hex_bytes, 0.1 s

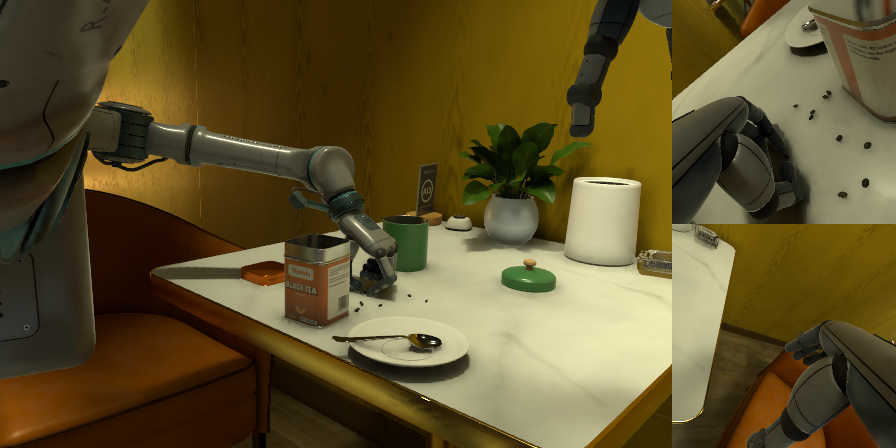R 233 11 445, 0 100 0, 95 0 30, 93, tips 15 -10 122, 21 103 119, 4 105 123, -13 105 119, -28 102 98. L 53 310 907, -5 100 -3, -80 -2 59, 4, tips 17 -31 104, 18 -64 105, 6 -36 87, -8 -31 78, -18 -32 70. Camera 1058, 0 21 98, 100 -2 0

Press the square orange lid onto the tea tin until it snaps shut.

8008008008008008000008008008008008008008008008008008008008008008008017FA812800800800F4F800800800800800800800800800800800800800800800
